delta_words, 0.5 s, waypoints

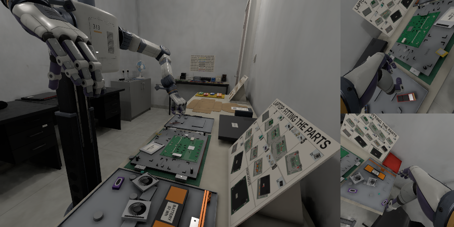R -182 50 319, 0 100 0, 94 0 -34, 96, tips 15 -12 123, 21 106 124, 4 106 125, -13 107 122, -28 104 102. L 51 313 946, 1 100 0, -68 0 74, 19, tips 17 -23 106, 17 -70 108, 6 -44 74, -10 -40 66, -22 -39 59. Base. Camera 380, 1 30 95, 100 -3 0

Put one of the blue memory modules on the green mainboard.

R right 0 tipaway 0 L right 70 down 7 away 186 tipnear 5 cw 9 tipleft 2 open 5t499504500i499496500m500500500r500500500l500500500 B500500500
